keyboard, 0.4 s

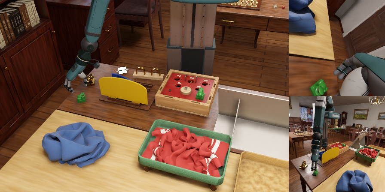R -367 887 1210, 5 99 15, -90 11 -43, 54, tips 15 13 124, 21 81 126, 4 81 125. Base. Camera 972, -3 62 78, 100 5 0

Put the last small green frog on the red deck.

> a1 f8 w1 k10 e14 j3
